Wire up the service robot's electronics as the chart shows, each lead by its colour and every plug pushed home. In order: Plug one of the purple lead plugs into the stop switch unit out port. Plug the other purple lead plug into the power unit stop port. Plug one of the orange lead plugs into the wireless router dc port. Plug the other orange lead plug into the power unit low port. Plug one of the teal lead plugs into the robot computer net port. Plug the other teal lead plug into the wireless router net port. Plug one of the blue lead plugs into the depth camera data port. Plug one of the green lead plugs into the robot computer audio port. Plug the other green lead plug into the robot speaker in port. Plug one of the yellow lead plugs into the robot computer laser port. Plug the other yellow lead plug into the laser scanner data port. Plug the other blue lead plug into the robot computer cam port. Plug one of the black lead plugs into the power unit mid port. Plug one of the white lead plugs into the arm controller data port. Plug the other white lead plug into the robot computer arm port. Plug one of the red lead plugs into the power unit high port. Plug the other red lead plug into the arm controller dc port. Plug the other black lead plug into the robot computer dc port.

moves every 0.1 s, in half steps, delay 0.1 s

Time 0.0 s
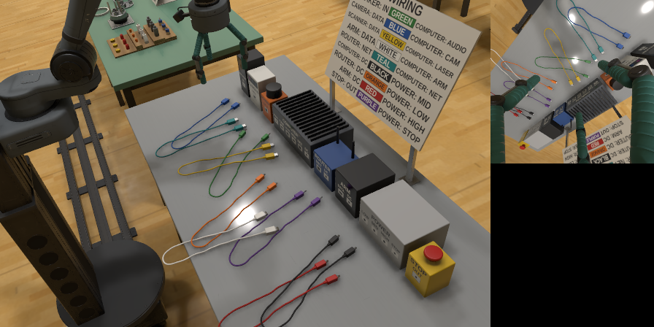C542 R459664530500600499458501591128e401577524

hold
R500504500
R500516500e500516500
R500530500e500532500
R500542500e500542500
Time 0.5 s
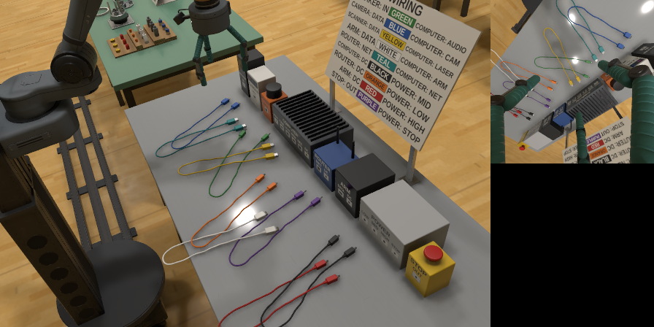C542 R458667529500600499458500591128e402578524

R500550500e502542499
R500552500e503542501
R500544500e501540502
R500538500e500540500
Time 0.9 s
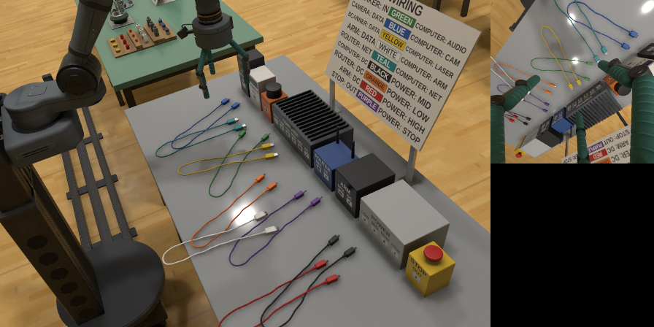C542 R459677529500600499458500591128e402588524

R500538500e499540498
R500540500e500542500
R500542500e500542500
R500540500e500540500
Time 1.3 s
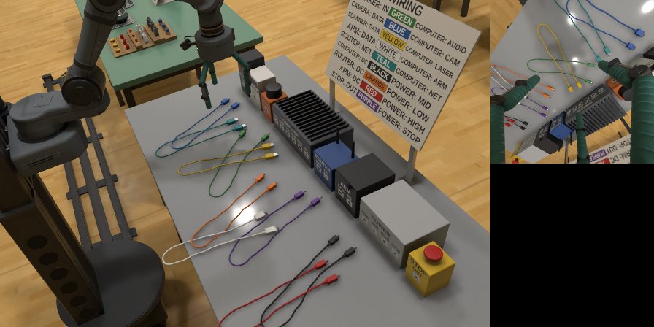C542 R459686530500600499458500591128e402596524

R500538500e500540500
R500532500e498540501
R500520500e497530499
hold
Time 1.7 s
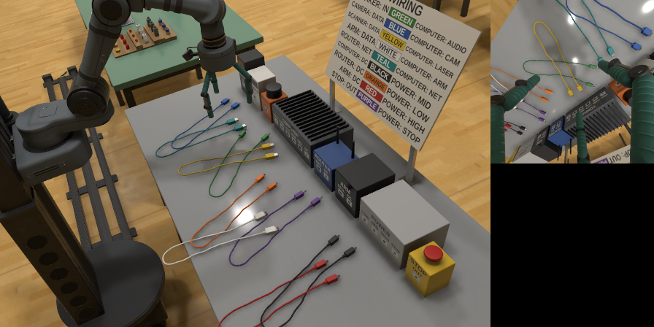C542 R459694530500600499457501590128e402605524

hold
hold
hold
hold
hold
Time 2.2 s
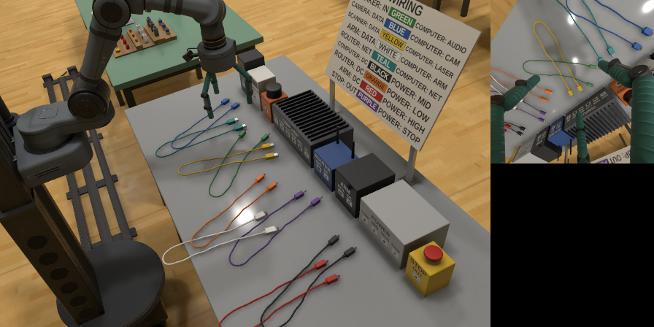C542 R459694530500600499458501591128e401607523

R501502497499502498500
R505504490497504497500
R511508482496508495500
R516512476495510491500
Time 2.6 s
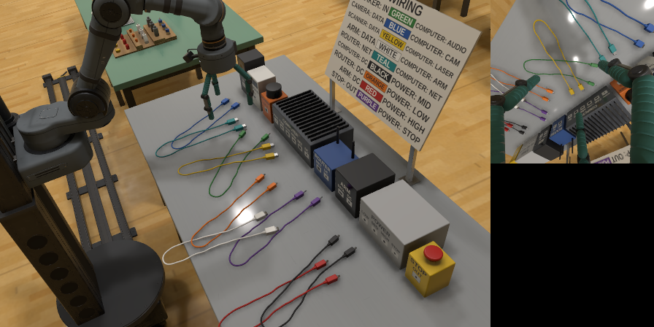C542 R459694528502600498459502591128e401607523

R520514469494514487500
R522512464493516485500e490496503
R525514459493518483500e489496505
R526516454492520480500e487496504
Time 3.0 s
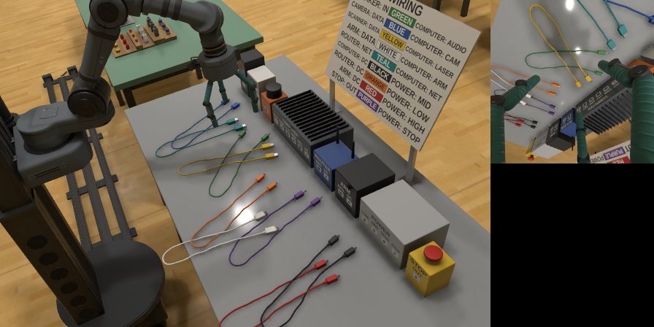C542 R464697521510599493470510595128e400606523

R527514452493522477500e484494503
R527512452494524475500
R526510454497526471500
R524508455499526469500
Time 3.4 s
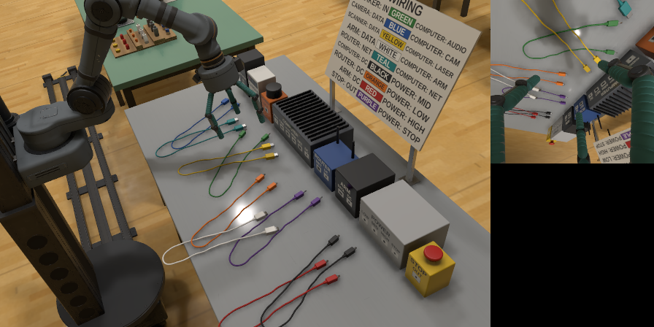C542 R470700511525596486489517598128e398605523

R520504458502526466500
R517502467506526465500
R513498473510528463500
R509494481513530462500
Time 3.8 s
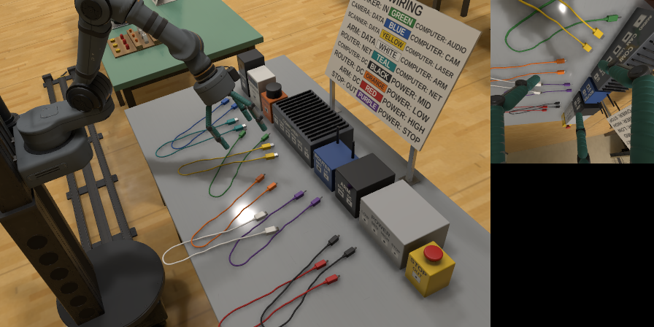C542 R474702503545587482513513598128e393603523

R506492492520528464500
R501492504527526466500
R497492511530526470500e481500506
R494496521534522475500e482504510
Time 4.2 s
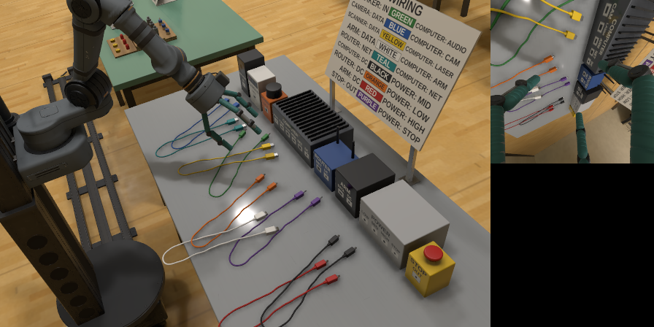C542 R475700502563576485534490593128e388603524

R490500537540518479500e485504507
R487500540541518485500e489502504
R484504543543516491500e490500501
R481504548544514493500e492502500
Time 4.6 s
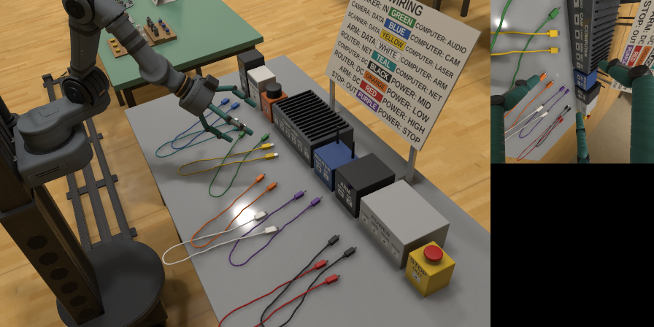C542 R473700509572569496543459580128e385603526

R476504551544510494500e491502499
R474504550544508499500e489504499
R472504551542508501500
R472504551541508504500
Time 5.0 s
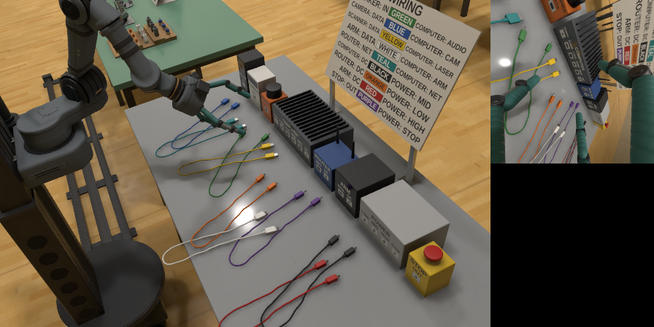C542 R467701520575565513548435559128e382604526

R474502546537506505500e493502498
R475502541531504505500e494504500
R474502537527502506500e495502497
R478500530525502505500e493502498
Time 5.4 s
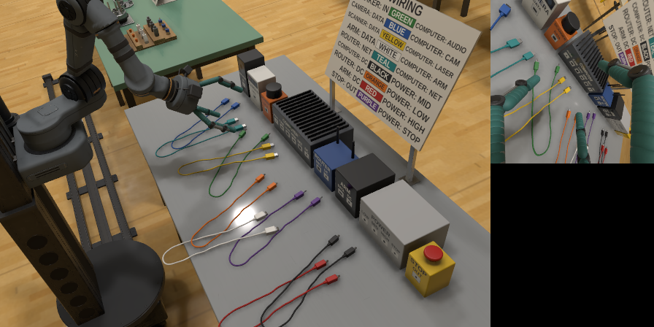C542 R461701530573563526552424538128e381604526

R482500524520502504500
R485500519514502504500
R493500511508500504500
hold
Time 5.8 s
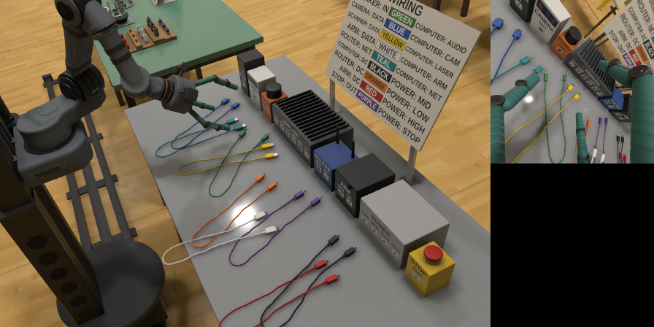C542 R457701535572562533556421526128e380604526

hold
hold
hold
B500496500
B500487500
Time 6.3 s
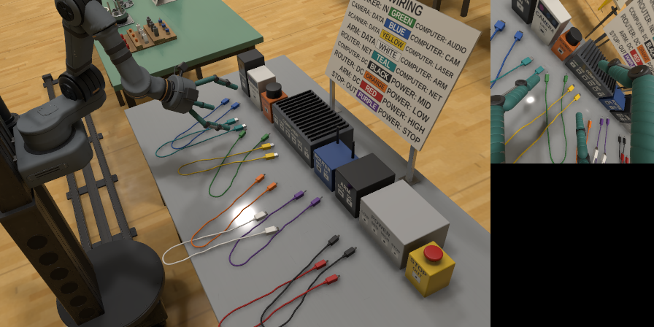C542 R457701535571562533556421526128e380604526

B500476500
R501502496 B499464500
B499454499
B500446499
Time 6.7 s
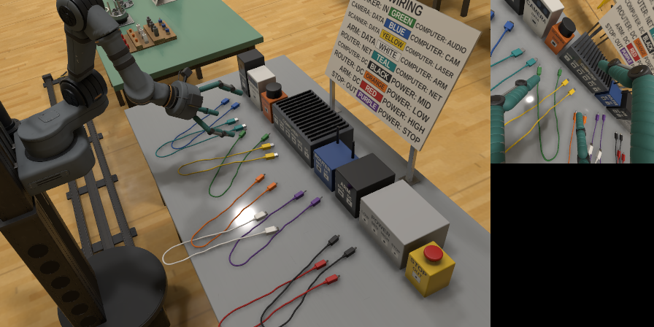C542 R462701525571562533556421527128e384604517

B499441499
B499436500
B500435500
B499434499
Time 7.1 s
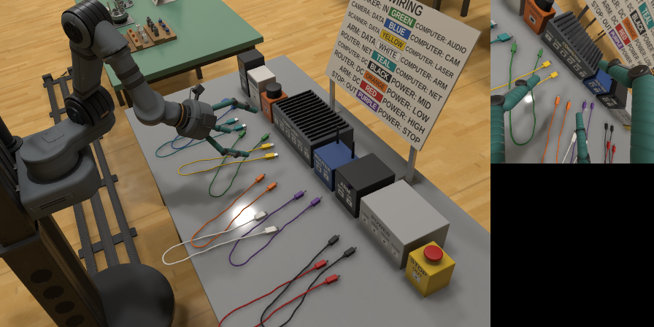C542 R473701500571562533556421526128e394604494

R501500502 B499436499
B500440499
B499447499
B499455500
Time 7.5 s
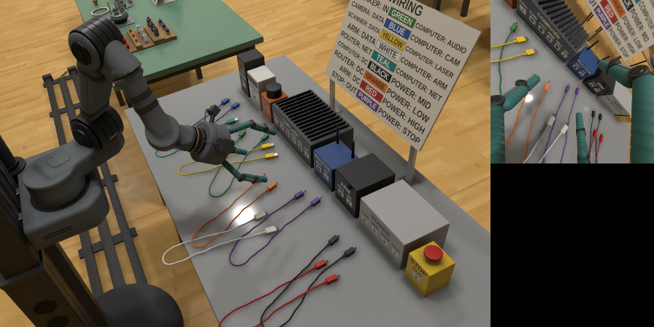C542 R485701474571562533556421526128e406604468

B500465500
B500475500
B500486500
hold
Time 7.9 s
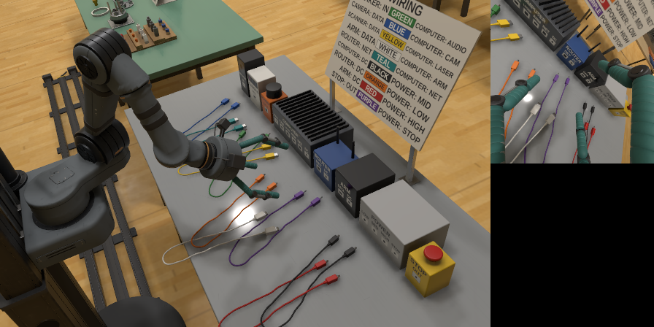C542 R490701462571562533556421526128e412604453

hold
hold
hold
hold
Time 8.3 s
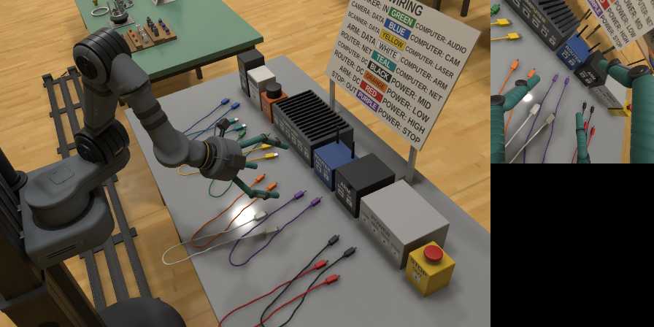C542 R490701462571562533556421526128e413604453

hold
hold
R501514502501498497460
R503530501503496495460e525528480
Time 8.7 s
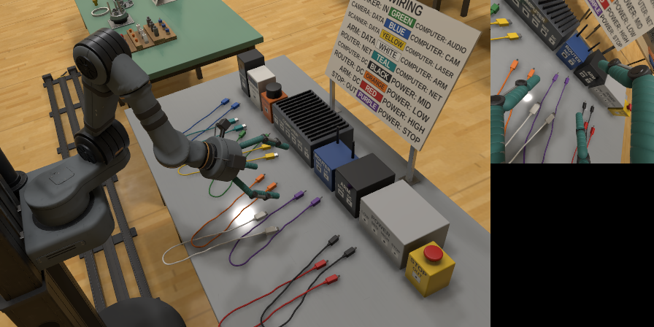C542 R490701462571562533556421526128e413604453

R503538501504494492460e526540475
R503538503505492490460e528546470
R501538504505490490460e533546465
R501538502505490490460e535546458
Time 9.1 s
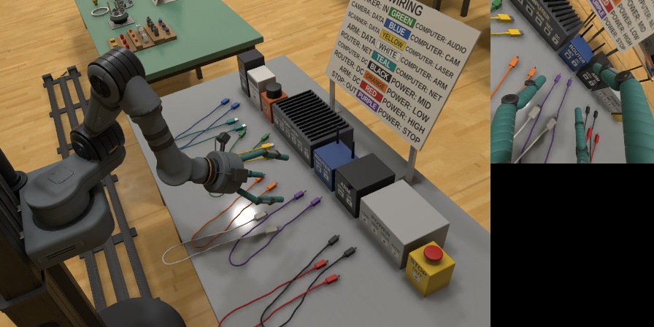C542 R491709463573556539549417526104e419612447

R503540501505490490460
R503540503505490490460
R501538502505490490460
R501538502506492492460
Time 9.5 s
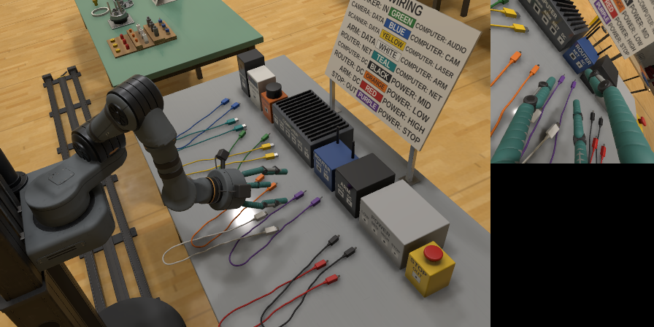C542 R491718463573549547541413526068e426623437

R501540502506492492462
R501540502504492492500
R500536500
R500530500
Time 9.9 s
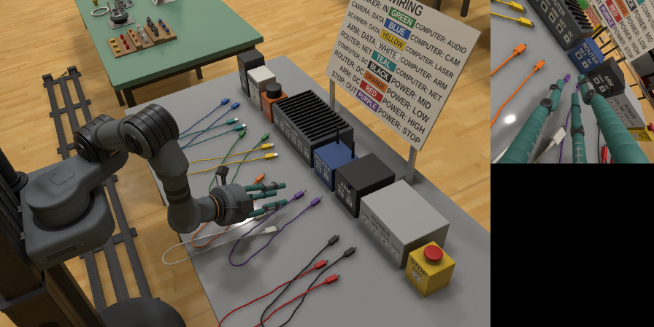C542 R491727464573542553534409525032e432635429

R500518500500500500500
hold
hold
hold
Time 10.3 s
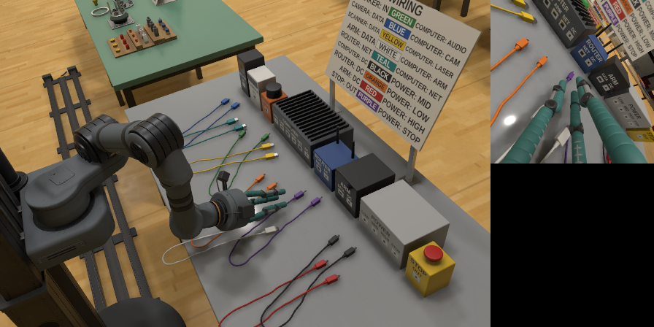C542 R491730464573542554534409525025e434640427

R499500503
hold
hold
hold
R516500510
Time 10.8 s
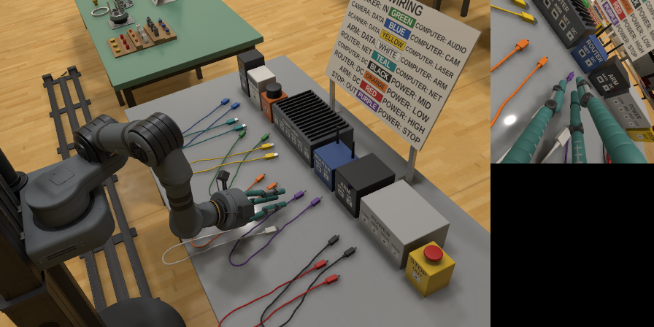C542 R491730464573542554534409525025e434640427

R532500523500502500500
R544502532
R544504534500502500500
R537512526
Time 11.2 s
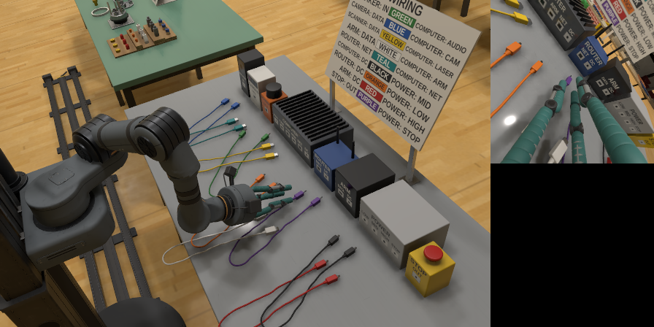C542 R497730468573542553534409525026e437640433

R524524518500502500500
R513530508
R503528503
R500518500
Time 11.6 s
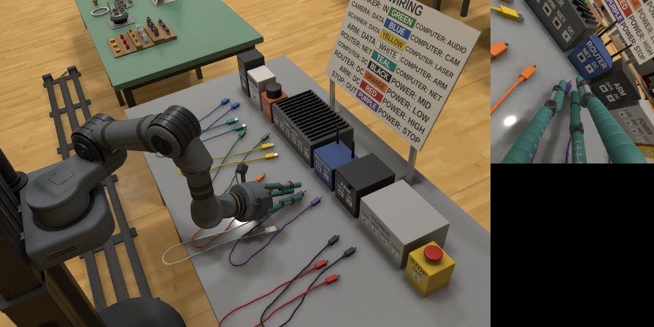C542 R503734473574542553534409525025e442644437

R499506498500502500481
R502504499
hold
hold
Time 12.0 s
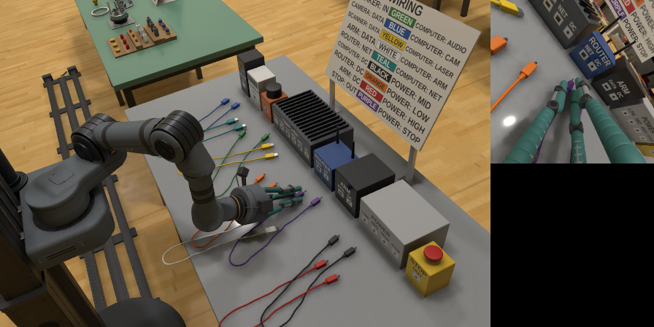C542 R503736472574542552534409524018e443647437

R501500502
hold
hold
hold
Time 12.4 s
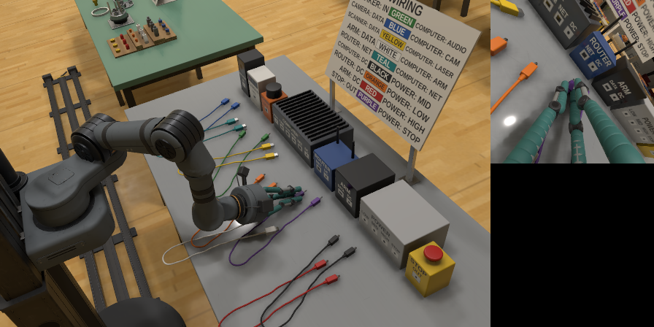C542 R503736473574542552535409524016e443647438

hold
R503480495
R505460488
R510444478
R517436467
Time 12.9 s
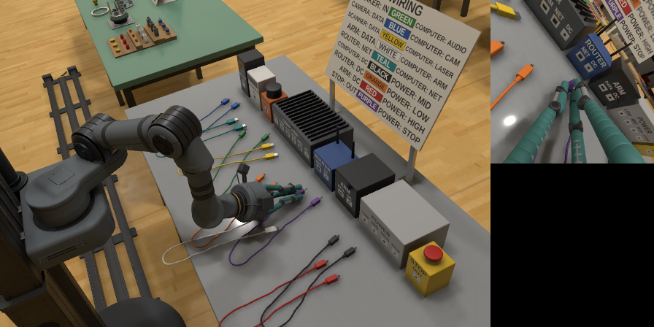C542 R504732471574542552535409524016e441643438

R528446447
R537466430502502499500
R542484413502506499500e500504458
R546496406500508500500
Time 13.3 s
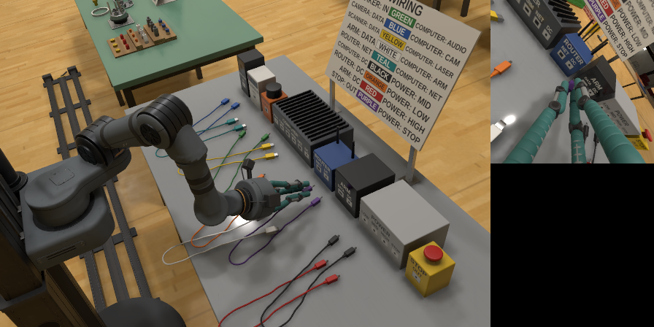C542 R509721461574543552535410524016e440634433

R547500402499508498500
R549502401499508498500
R547500402500510500500
R545498404500510500500
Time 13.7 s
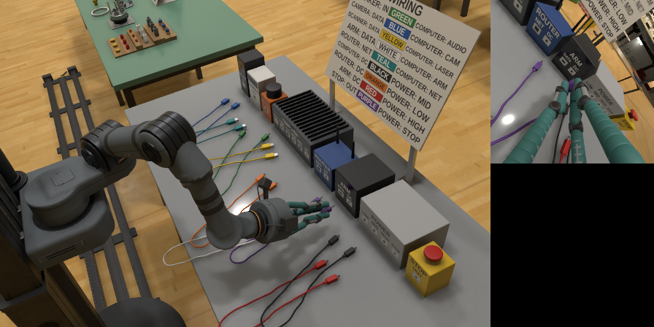C542 R520721440577542548536409522016e442637421

R545498404499510498500
R547500403499510498500
R547500402499510498500e509528455
R547500403500508500500e511534455
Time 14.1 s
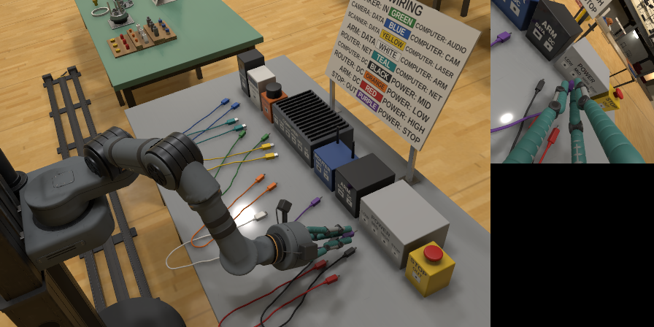C542 R530721419580542543537409519016e446642410

R547500403500508500500
R546502406
R542514420499506498500
R540524439
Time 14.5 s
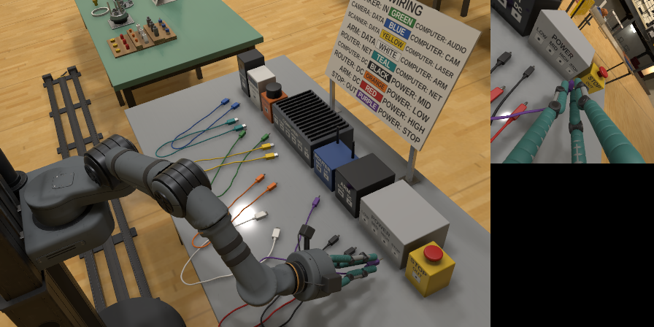C542 R540721398582543539539409518016e449650398

R538532467
R536534487
R532522501
R528508508
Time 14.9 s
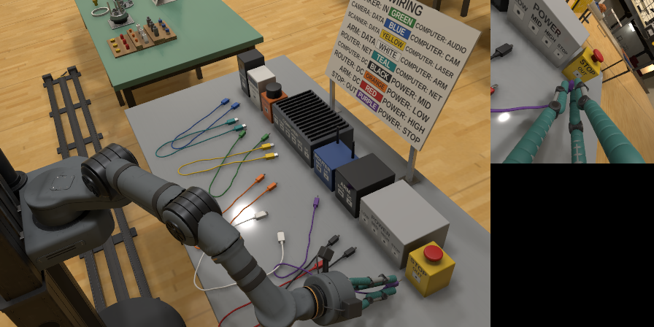C542 R549728389582542538539409517016e452661392

R516500510
hold
hold
R500500500
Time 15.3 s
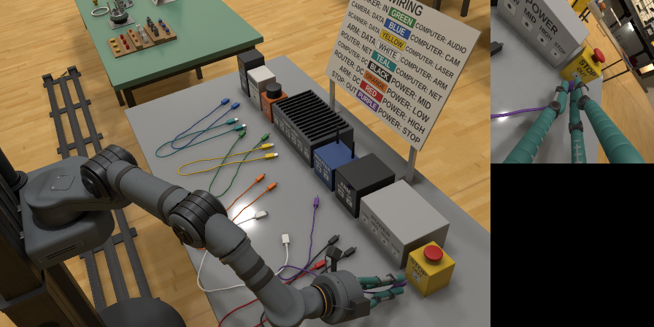C542 R552728390583542537538409517016e454663393

hold
hold
hold
hold
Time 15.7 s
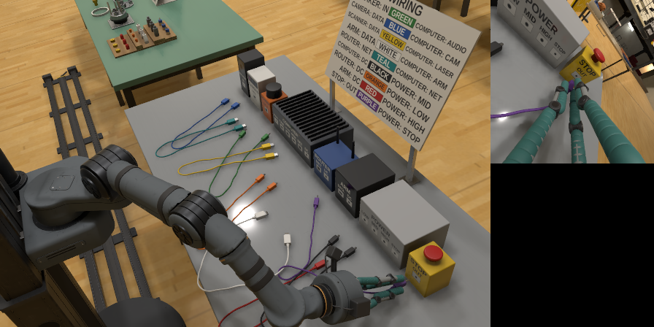C542 R552728390583542538538409517016e454663393

hold
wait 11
R509500501
R517500501500498500500
R520500504
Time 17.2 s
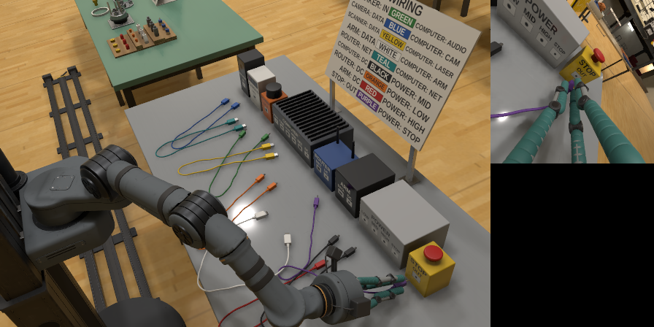C542 R553728390583542538538409517016e454663393

R518500505
R518500509
R519500509
R520500510
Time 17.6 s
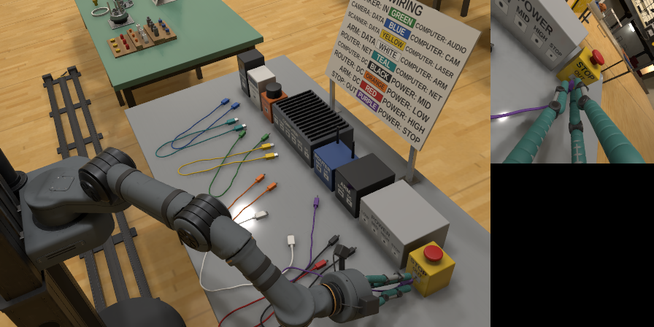C542 R557729391582542538538409518016e456666393

R523500512
R525500513
R530500516
R530502516
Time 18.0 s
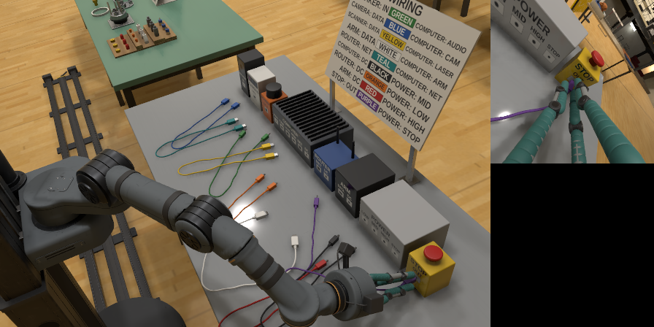C542 R558728392582543538539410518016e457667393

R525502513
R508502506
R498502501
R496502501e498482492
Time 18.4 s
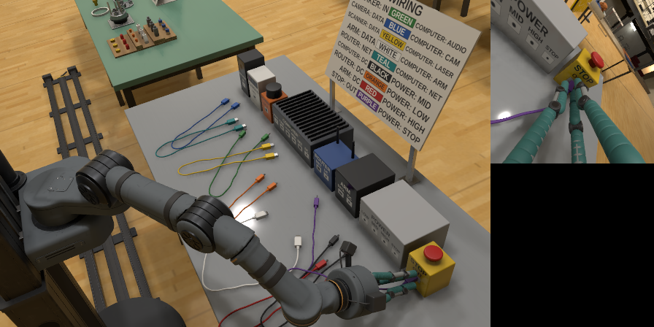C542 R560728392582543538539410518016e457667393

hold
hold
hold
hold
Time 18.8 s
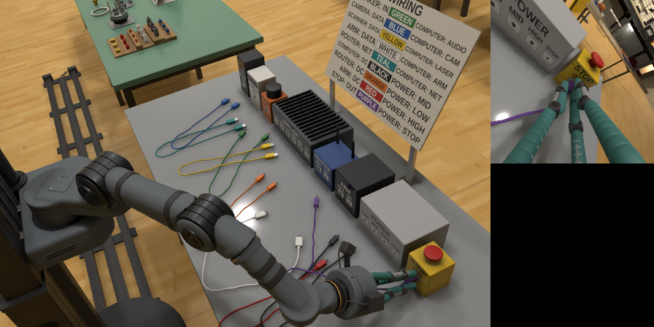C542 R560728393583542538538409517016e457665392

hold
hold
R497500499500498500510
R497500499500498500509
